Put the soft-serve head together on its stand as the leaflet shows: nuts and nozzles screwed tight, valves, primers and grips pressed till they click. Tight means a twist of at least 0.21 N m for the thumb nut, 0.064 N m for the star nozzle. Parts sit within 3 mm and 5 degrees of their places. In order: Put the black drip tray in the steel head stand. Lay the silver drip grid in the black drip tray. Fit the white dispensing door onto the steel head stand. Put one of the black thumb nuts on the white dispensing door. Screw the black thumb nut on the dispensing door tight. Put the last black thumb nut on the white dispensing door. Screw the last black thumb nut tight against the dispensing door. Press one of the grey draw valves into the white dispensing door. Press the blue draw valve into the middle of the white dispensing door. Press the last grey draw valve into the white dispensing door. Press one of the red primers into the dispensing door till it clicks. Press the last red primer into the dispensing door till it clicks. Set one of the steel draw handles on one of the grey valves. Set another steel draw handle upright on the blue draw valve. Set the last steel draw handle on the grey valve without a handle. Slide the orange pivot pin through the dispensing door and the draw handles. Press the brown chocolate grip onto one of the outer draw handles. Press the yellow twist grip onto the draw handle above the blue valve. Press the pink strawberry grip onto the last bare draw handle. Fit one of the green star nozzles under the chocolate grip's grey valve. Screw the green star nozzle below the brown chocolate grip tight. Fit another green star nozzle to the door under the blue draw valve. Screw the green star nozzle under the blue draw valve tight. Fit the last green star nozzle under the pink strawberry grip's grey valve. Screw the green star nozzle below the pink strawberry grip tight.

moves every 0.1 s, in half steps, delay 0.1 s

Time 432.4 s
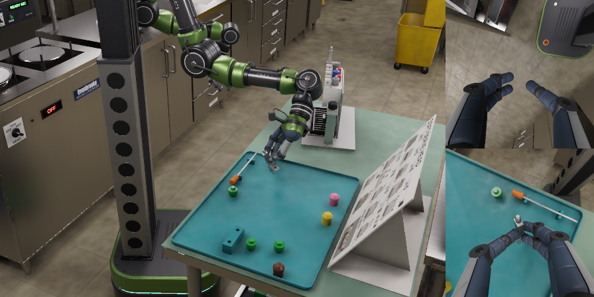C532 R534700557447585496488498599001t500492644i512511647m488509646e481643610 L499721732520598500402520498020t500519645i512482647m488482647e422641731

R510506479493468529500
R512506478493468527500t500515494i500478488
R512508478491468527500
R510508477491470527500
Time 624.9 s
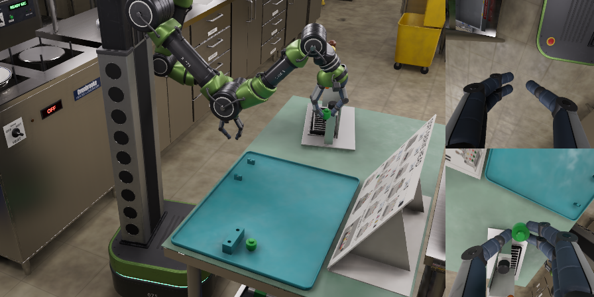C532 R579677589496600500400496492019t500481645i512519646m488516646e503679609 L509780731519598496404520520020t500519645i512482647m488482647e434699748

R546472620500482500500
R541476613502484500500
R534488595502488500500
R526498572500492500500
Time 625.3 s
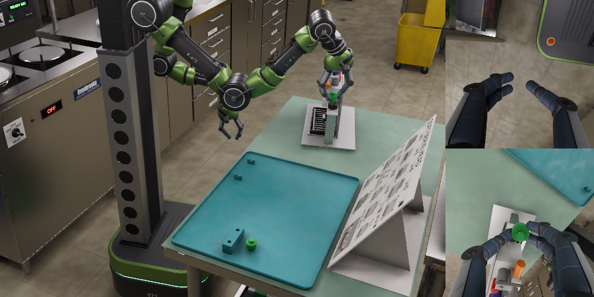C532 R586672609496600499402496482019t500481645i512519646m488516646e509675618 L509780731519598496404520520020t500519645i512482647m488482647e434699748

R515502543
R505502519500498498500
hold
hold
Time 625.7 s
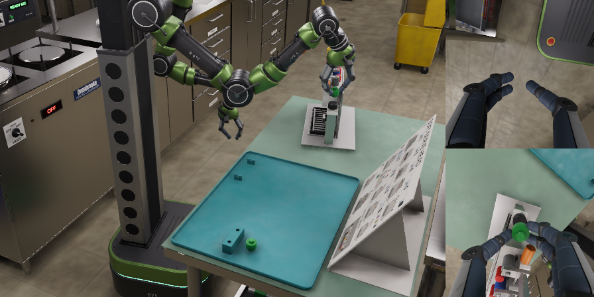C532 R589673617496600499402496479019t500481645i512519646m488516646e511674623 L509780731519598496404520520020t500519645i512482647m488482647e434699748

hold
hold
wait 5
R496498497
hold
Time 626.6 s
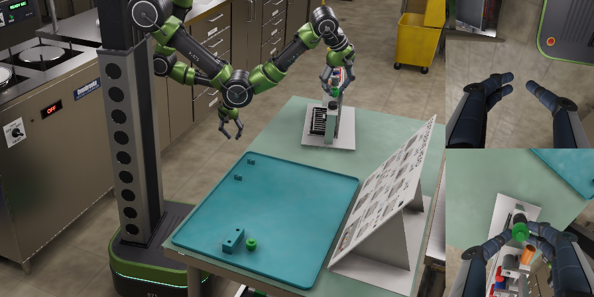C532 R589673616496600499402496479019t500481645i512519646m488516646e511674623 L509780731519598496404520520020t500519645i512482647m488482647e434699748

hold
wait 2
R498502502500500502500
R498508502495500503500
R498512502493500503500
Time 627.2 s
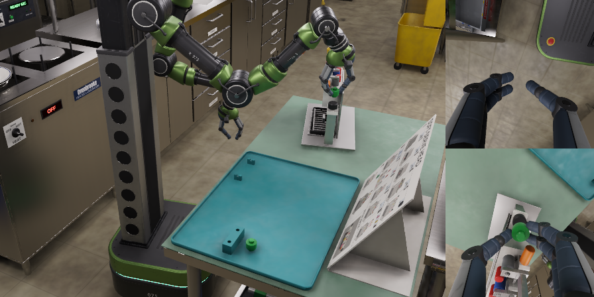C532 R589673616496600499402496479019t500481645i512519646m488516646e511674622 L509780731519598496404520520020t500519645i512482647m488482647e434699748

R496512501493500503500
R496512501
R496512499
R498512500498500500500
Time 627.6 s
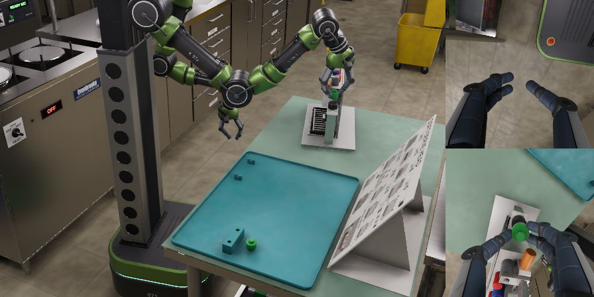C532 R589675616494600496402494480019t500481645i512519646m488516646e510675624 L509780731519598496404520520020t500519645i512482647m488482647e434699748

R496510499
R496510499
R496510499
R496512499
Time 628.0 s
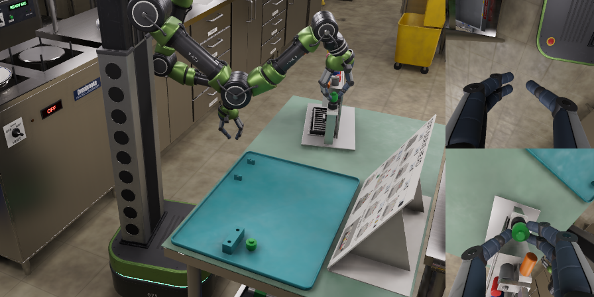C532 R589677616494600495402493480019t500481645i512519646m488516646e509676624 L509780731519598496404520520020t500519645i512482647m488482647e434699748

R496510499m500495499
R498506500
R498498500t500509497i500491497m500494498
hold
